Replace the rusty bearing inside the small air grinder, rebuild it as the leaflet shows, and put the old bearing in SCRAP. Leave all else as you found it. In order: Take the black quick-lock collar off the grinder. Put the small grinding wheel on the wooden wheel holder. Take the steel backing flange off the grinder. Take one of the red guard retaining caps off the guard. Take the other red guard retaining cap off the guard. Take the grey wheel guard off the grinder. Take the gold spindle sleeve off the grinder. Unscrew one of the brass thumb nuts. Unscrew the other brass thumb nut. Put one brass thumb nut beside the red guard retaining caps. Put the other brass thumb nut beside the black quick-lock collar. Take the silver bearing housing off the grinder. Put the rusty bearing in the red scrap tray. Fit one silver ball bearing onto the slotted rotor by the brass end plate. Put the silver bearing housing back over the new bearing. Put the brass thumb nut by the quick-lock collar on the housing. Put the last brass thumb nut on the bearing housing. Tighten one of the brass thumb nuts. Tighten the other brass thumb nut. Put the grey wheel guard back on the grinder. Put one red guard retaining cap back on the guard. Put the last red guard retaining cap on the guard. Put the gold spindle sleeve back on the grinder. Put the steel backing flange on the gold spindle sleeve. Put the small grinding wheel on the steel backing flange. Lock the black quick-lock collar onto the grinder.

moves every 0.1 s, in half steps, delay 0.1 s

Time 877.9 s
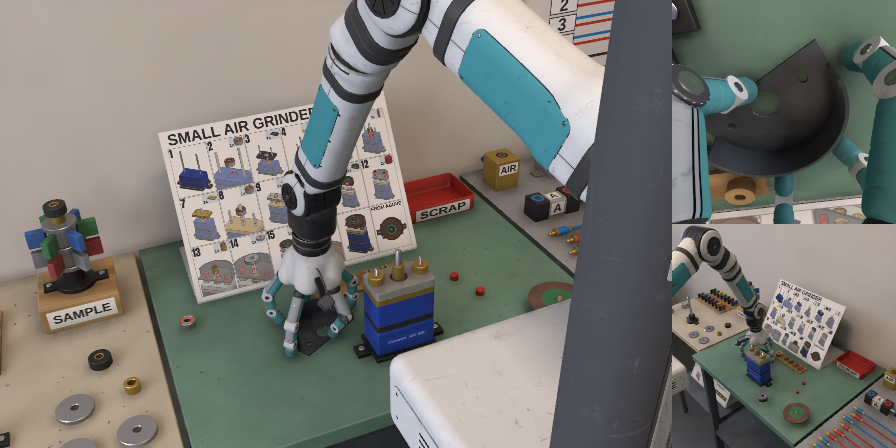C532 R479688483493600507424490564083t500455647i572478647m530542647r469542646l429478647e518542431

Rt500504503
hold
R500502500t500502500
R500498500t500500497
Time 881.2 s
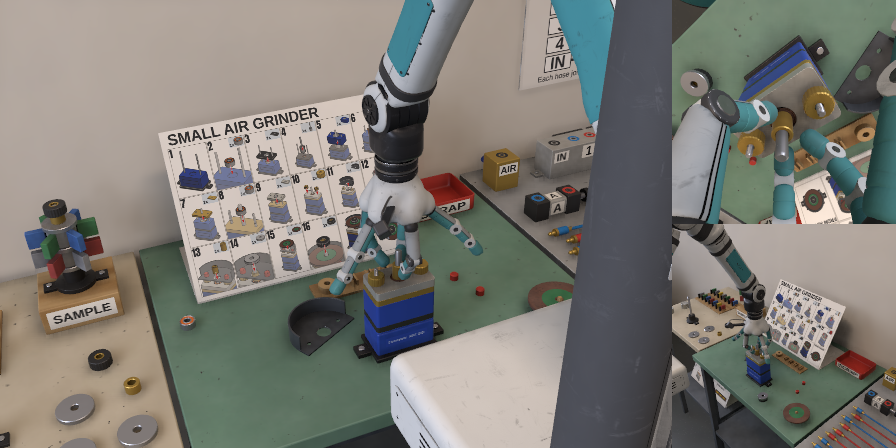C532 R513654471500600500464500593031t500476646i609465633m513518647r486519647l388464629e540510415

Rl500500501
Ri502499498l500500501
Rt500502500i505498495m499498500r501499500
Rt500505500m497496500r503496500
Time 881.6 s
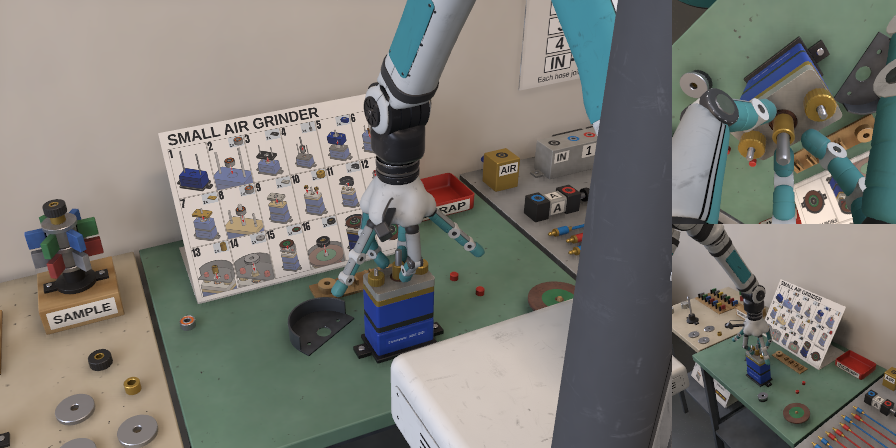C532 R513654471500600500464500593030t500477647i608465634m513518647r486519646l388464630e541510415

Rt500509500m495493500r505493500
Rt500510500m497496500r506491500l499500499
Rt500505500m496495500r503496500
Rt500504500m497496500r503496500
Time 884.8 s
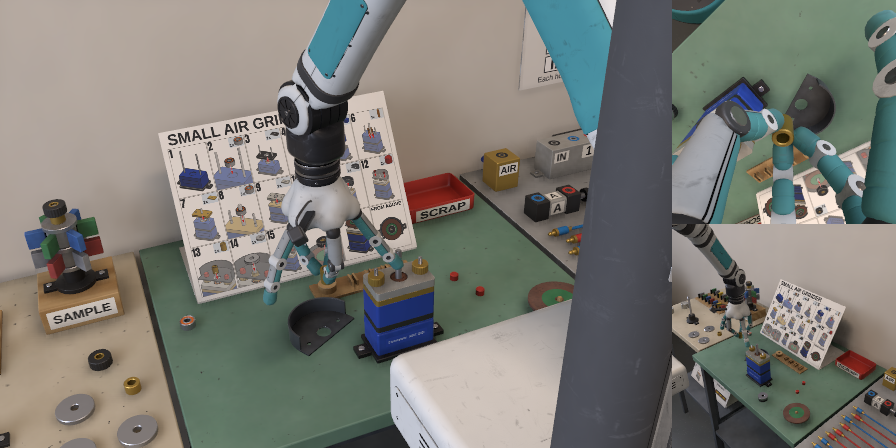C532 R483651459500600500464500593013t500486646i590471645m508512646r490512646l403468642e527512408

R434568470
R440576474m495493495
R448580478
R461586483
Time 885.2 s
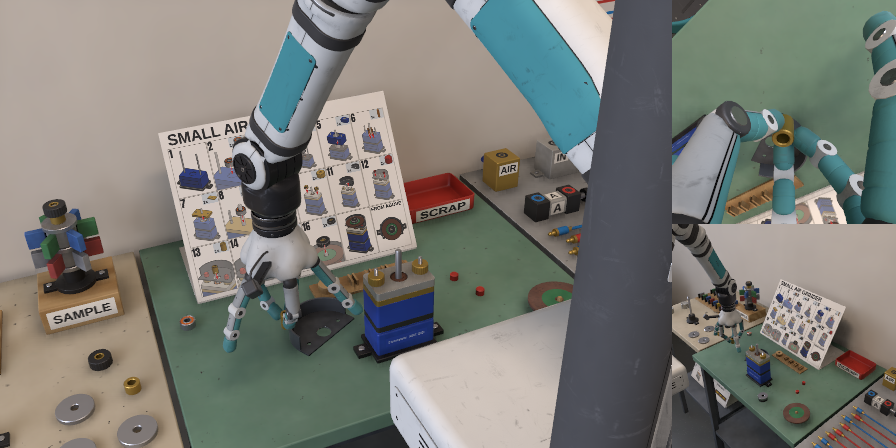C532 R469667454500600500464500593013t500486646i589471645m509511646r491513646l403468642e514523412

R473586487
R486572491
R494554496
R501536497
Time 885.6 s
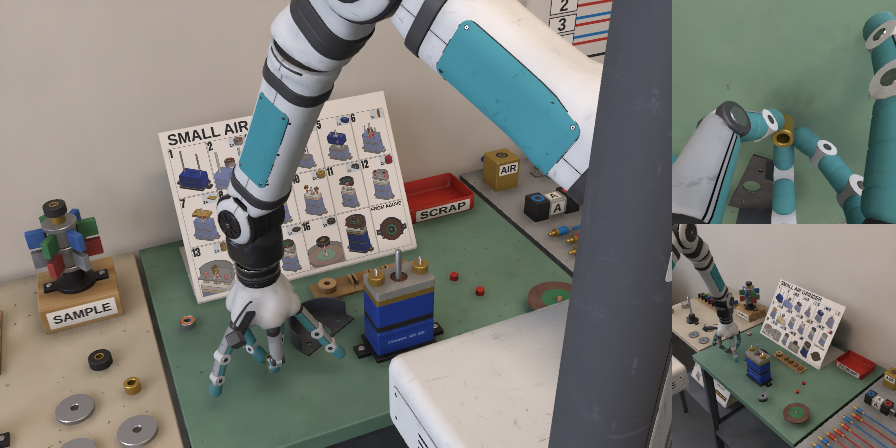C532 R465685452500600500464500593013t500486646i589471645m509511646r491513646l403468642e507535416

R504522499t499508496m496496498r504492496l498499498
R502510499
hold
Rt499509495r506492495
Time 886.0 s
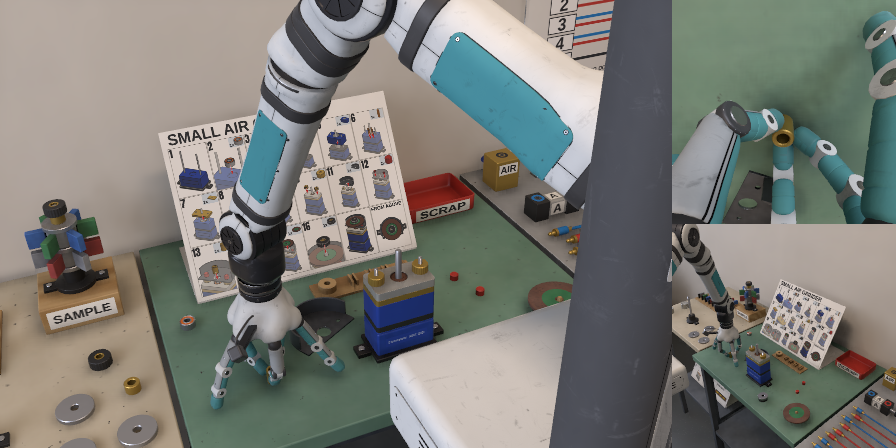C532 R465687452500600500464500593013t500486646i589471645m508512646r490512646l405469643e506537417

Rt499510494m495495496r507491494l495499497
Rt500508495m496496497r505493495l496499497
Rt500503499m499498499r502497499l499500499
Rt500499500m501500500r499500500l502500501
Rm501501500r499501500l501500501
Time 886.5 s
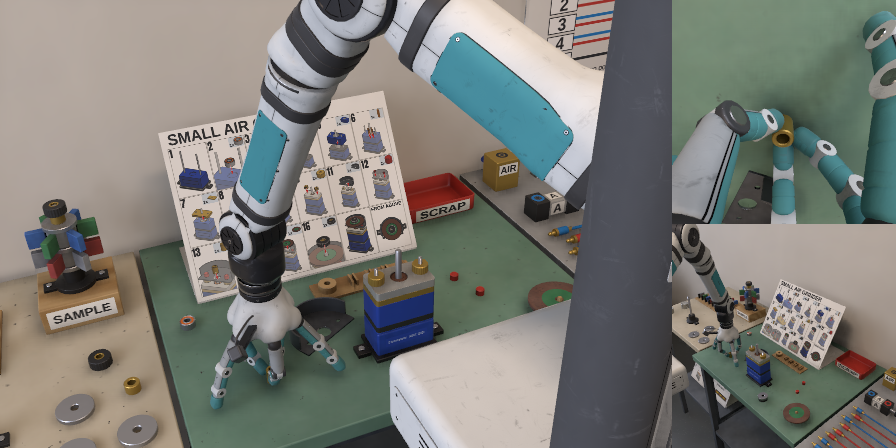C532 R464687452500600500464500593014t500485646i589471645m509512646r490513647l404469642e506537417

Rt500499500
Rt500499500m501501500r499501500l501500501
Rt500496500i504499498m502503500r498503500l498500499
Rt500492500i511496494m504506500r496506500l493498495
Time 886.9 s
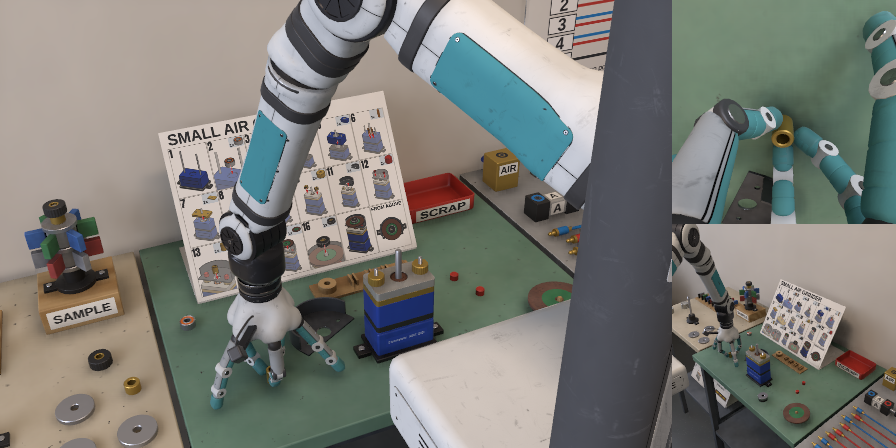C532 R464687452500600500464500593018t500484647i589471645m510513646r489514647l404468643e506537417

Ri515495491m504506500l489497492
Ri515495490r498504500l492498494
Ri512496491l489497491
Ri510497492l492497493
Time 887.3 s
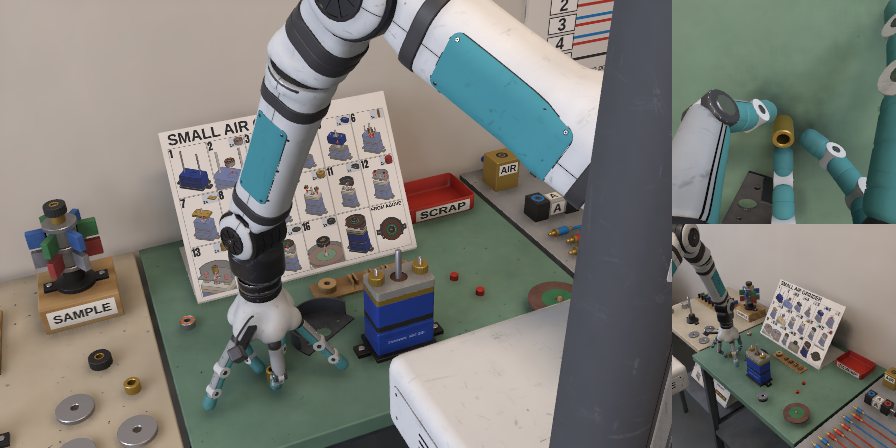C532 R465687452500600500464500593031t500476647i604466636m514519646r485519646l397467638e506537417

R504496499
R504490499l493497494
R502484499i502499498l496499496
R502474499l496499496
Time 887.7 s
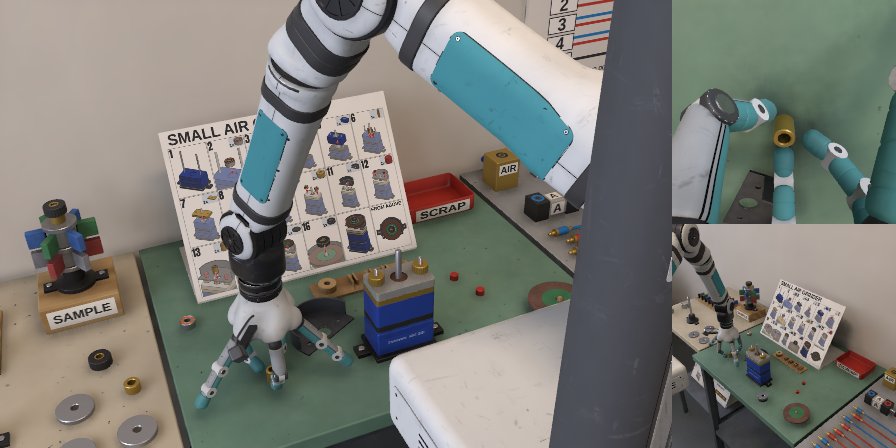C532 R465686452500600500464500593032t500476647i612464630m514519646r485520646l390464632e506536416

R502466499
R502464499
R504470499
R504482499
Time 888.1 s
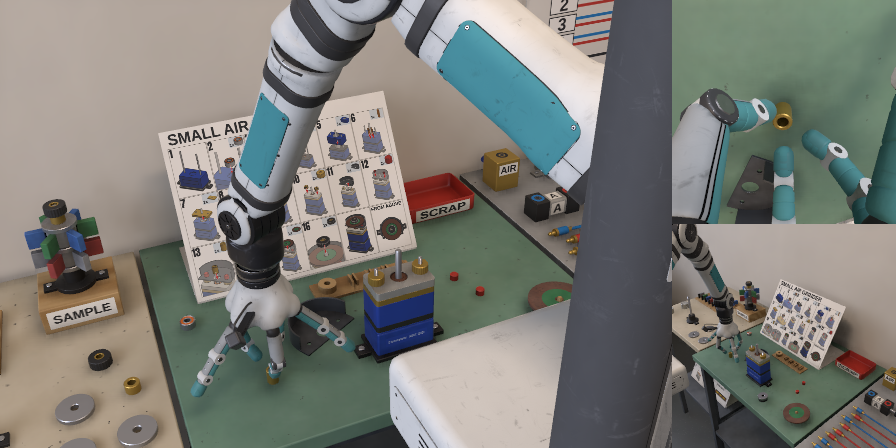C532 R465680452500600500464500593032t500476647i613463629m514519646r485520646l387463629e508531415

hold
hold
hold
R504474500t500496500m502503500r498503500
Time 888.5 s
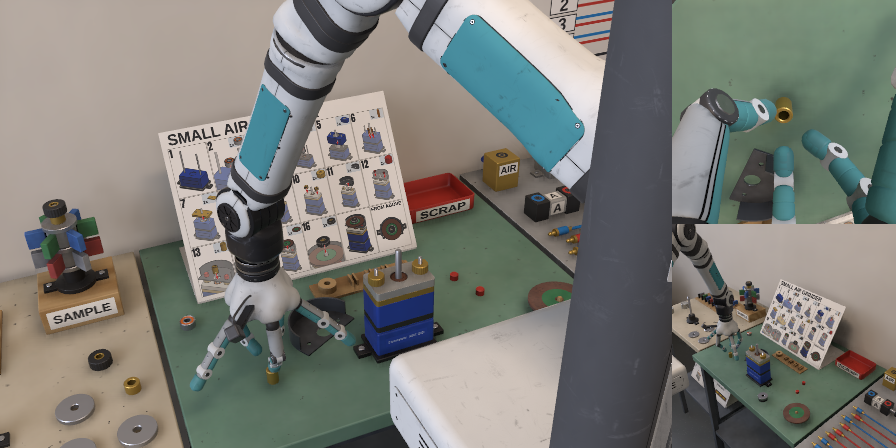C532 R465678452500600500464500593032t500476647i613463629m514519646r485520646l387463629e509531414

R510448504497500499500t500493500m504506500r496506500
R524424512495500498500t500490500m506509500r494508500
R538414519493500499500t500489500m507510500r493509500
R551410531493500499500t500489500m507510500r493510500
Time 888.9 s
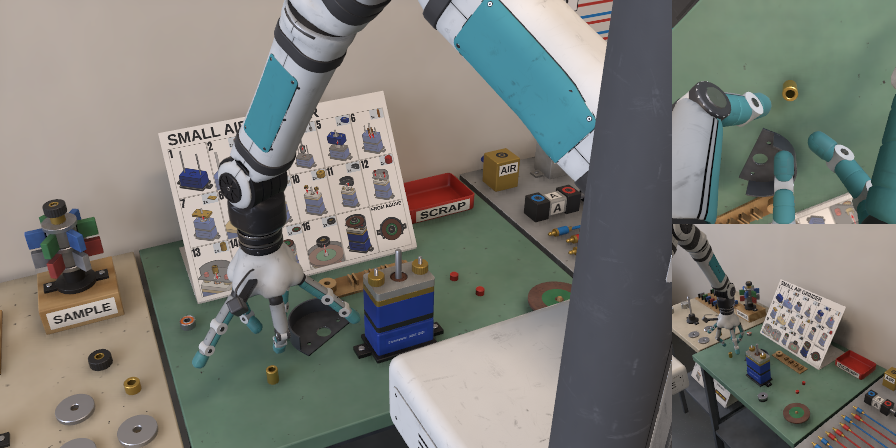C532 R469664454500600497464503593050t500466647i613463629m519527646r480527646l387463629e516522412

R562416537492500497500t500489500m507510500r493510500
R571428543491500495500t500488500m507510500r493510500
R577436547491500495500t500488500m507510500r493510500
R582446549491500495500t500488500m507510500r493510500
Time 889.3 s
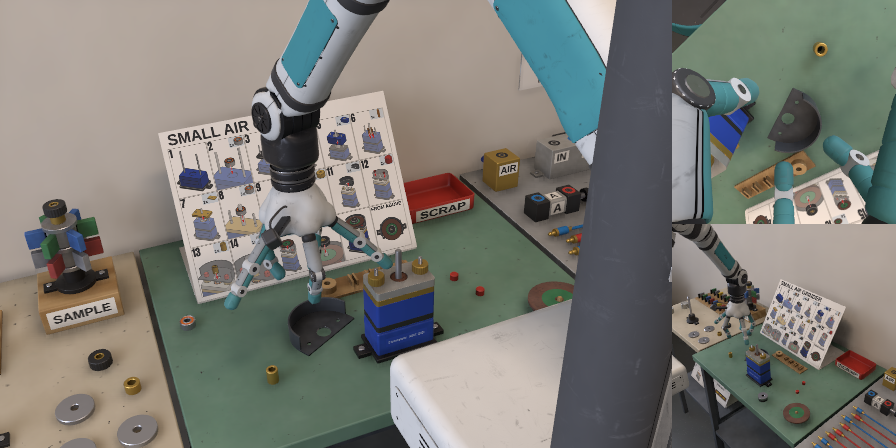C532 R483648463503600491464509593079t500452647i613463629m527538646r472538646l387463629e527514412

R587454551492500497500t500489500m507510500r493510500
R591464554492500497500t500489500m508510500r493510500
R593476555491500495500t500489500m508510500r493510500
R593492555491500495500t500489500m507510500r493510500
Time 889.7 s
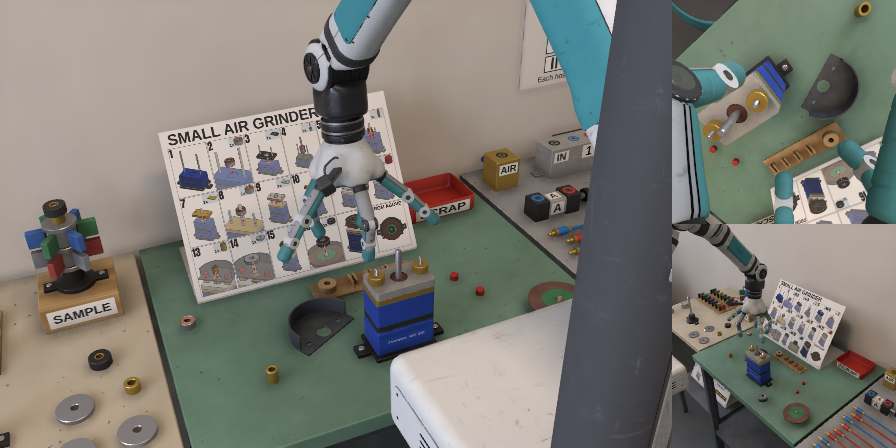C532 R502641475505599485465516592107t500438647i613463629m536550646r464550647l387463629e537512416

R588510553494500496500t500492500m505507500
R571530543497500497500
R550550527497500497500
R527566513
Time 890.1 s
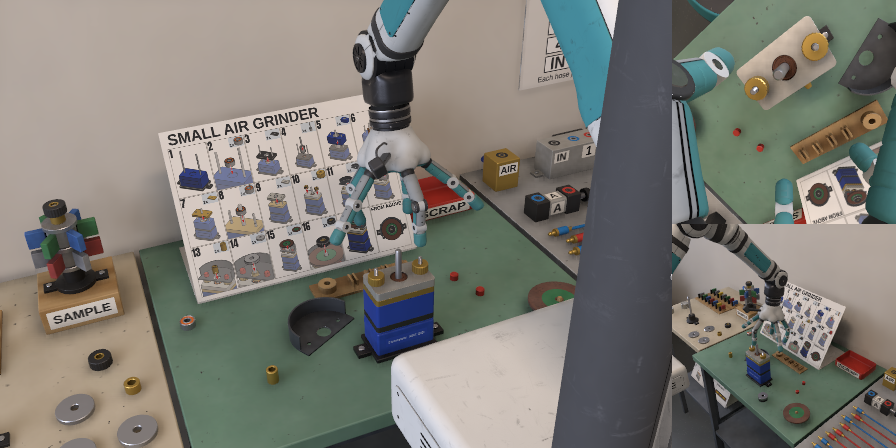C532 R517647484507598481465520591123t500430647i613463629m541556647r459556647l387463629e541518425

R510570503
R502556499
R501536497
R501516497
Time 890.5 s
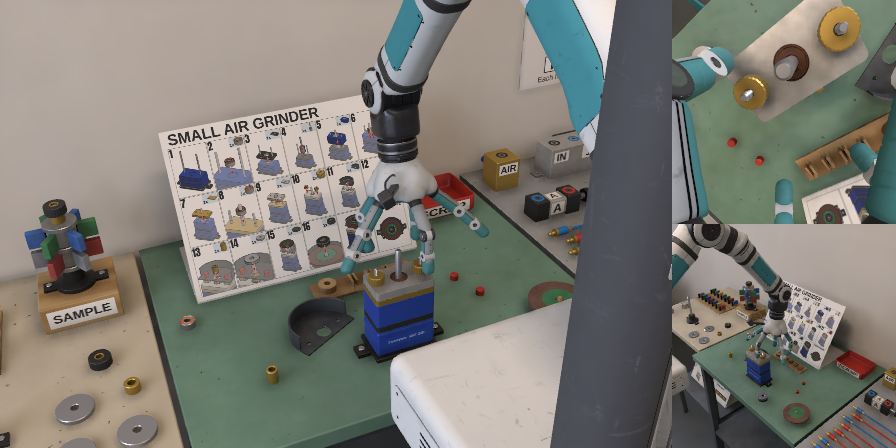C532 R518659485507598481465521591123t500430647i613463629m541556647r459556647l387463629e539524430

hold
R502500499
hold
R503498501
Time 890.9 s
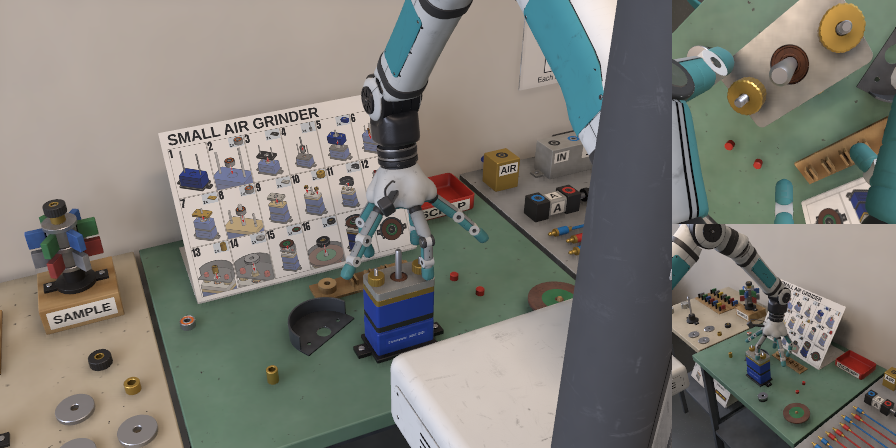C532 R518660485507598481465520591123t500430647i613463629m541556647r459556647l387463629e539525431

R498498512
R497498520
R504498522
R515498520500500500500
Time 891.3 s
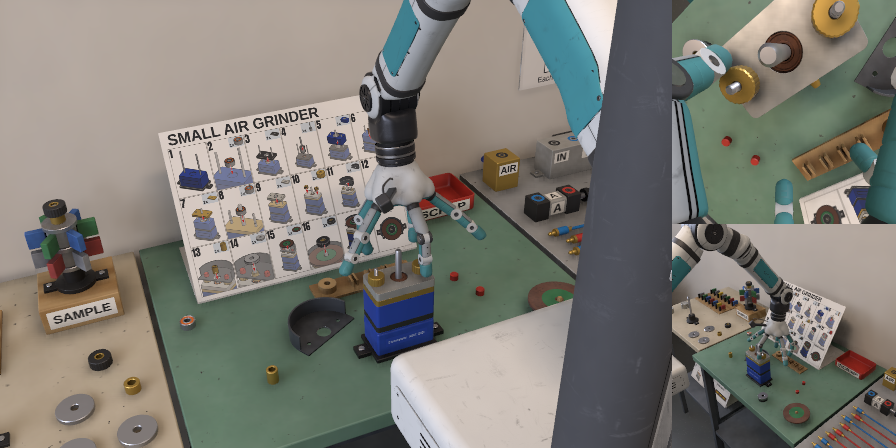C532 R518660488507598481465521591126t500426646i613463629m541556647r459556647l387463629e539527432

R516498524
R509498527t500506500
R494498528t500507500
R482498525t500509501
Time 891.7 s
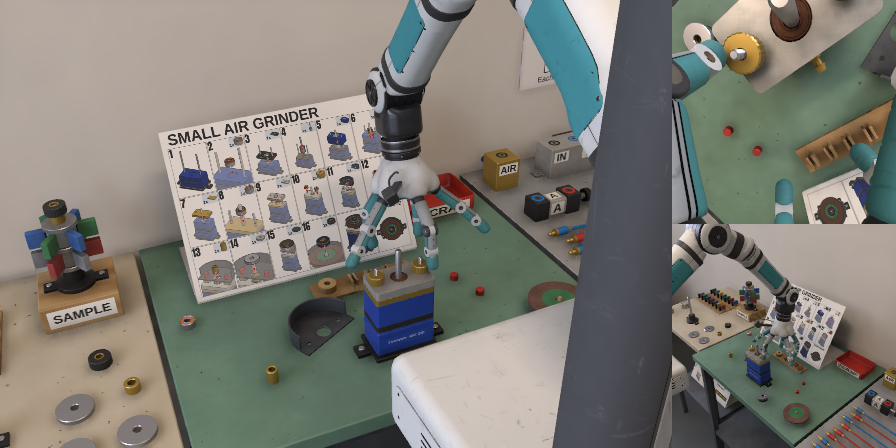C532 R520660493508598480465521591126t500425646i613463629m541556647r459556647l387463629e540529434

R471498514t500509501
R467498503t500507501
R469500487
R480498478t500499500
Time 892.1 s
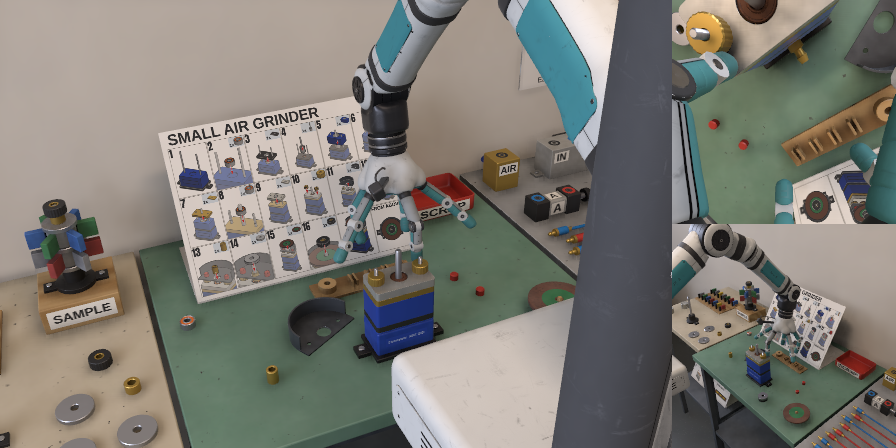C532 R513660494508598480465521591120t500435647i613463629m541556647r459556647l387463629e537531435

R491496473t500496500
R501498470t500494500
R512500471t500492499
R521500477t500491499
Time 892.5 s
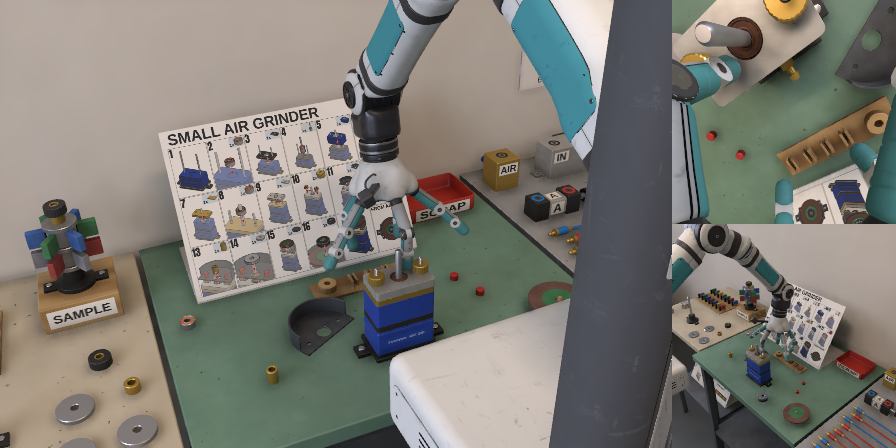C532 R512660489507598481466521592119t500436647i613463629m541556647r459556647l387463629e536528432

R531498485t500490499
R537498496t500491499
R534498510t500496499
R526500517
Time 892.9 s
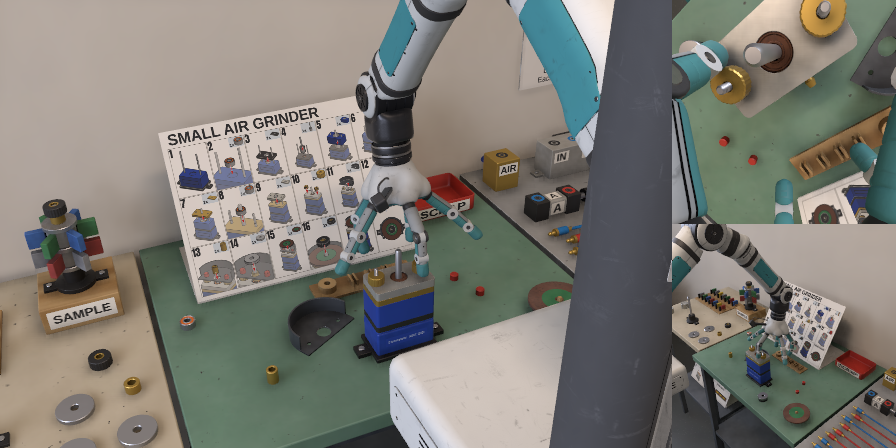C532 R518660488507598481466521592127t500424646i613463629m541556647r459556647l387463629e539527432

R515498522t500502500
R505498524t500504501
R494498524t500505501
R484498524t500507502
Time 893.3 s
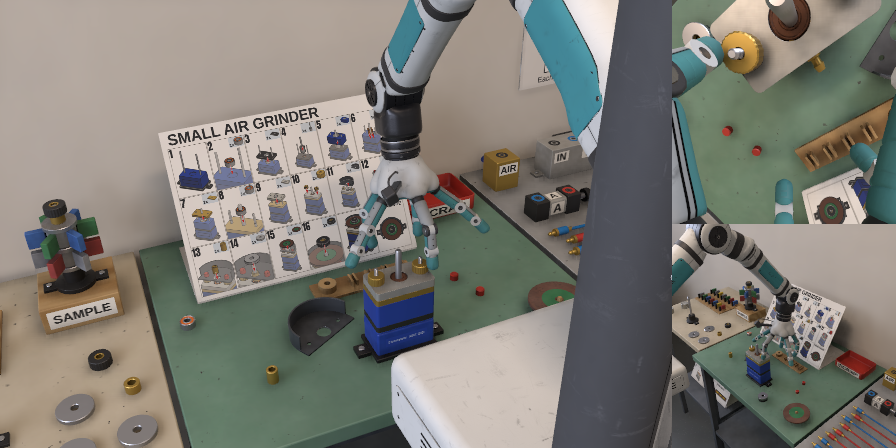C532 R519660493508598480465521591129t500422645i613463629m541556647r459556647l387463629e540529434

R474498515t500510502
R465498505t500511502
R465500488t500509501
R470502473t500505500
